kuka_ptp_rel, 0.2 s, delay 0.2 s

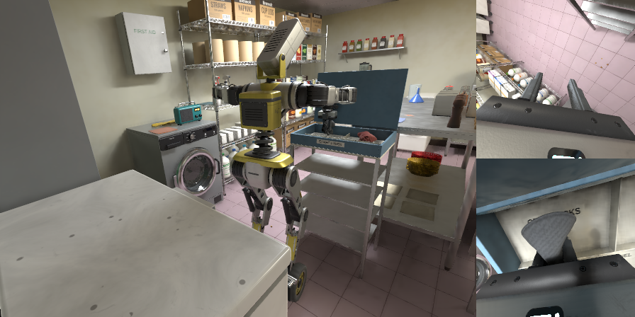R joints 84 17 -93 55 -95 80 -133, 588 -128 866, 7 -1 -100, -13 -99 0, 22. L joints 91 61 -91 126 58 -75 -21, 472 221 976, 58 0 -82, -82 0 -58, 50. Torso joints 391. Base. Camera -1026 -566 1266, 75 56 -34, 58 -81 -6

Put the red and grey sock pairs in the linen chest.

R: PTP_REL {A1 -1.25, A2 -0.76, A3 -0.32, A4 -1.50, A5 -0.38, A6 -1.29, A7 -0.53}
R: GRIP(19.1)
